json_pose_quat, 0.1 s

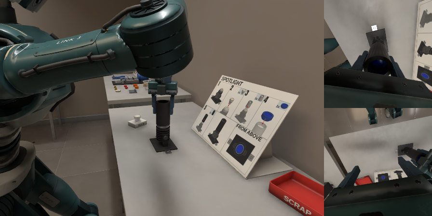R 394 -136 331, 0 0 -100, 0 100 0, 110. L 482 77 151, 0 0 -100, 87 -49 0, 58. Base. Camera 209 -683 419, 32 90 -30, 94 -33 0
{"right": {"position": [0.394, -0.136, 0.331], "rotation": [0.000, -0.001, -1.000, 0.000], "gripper": 0.110}, "left": {"position": [0.482, 0.077, 0.151], "rotation": [0.001, 0.863, 0.505, -0.001], "gripper": 0.058}, "base": [0.000, 0.000, 0.000]}

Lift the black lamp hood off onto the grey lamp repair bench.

{"left": {"position": [0.483, 0.077, 0.152], "rotation": [0.001, 0.827, 0.563, -0.001], "gripper": 0.048}}
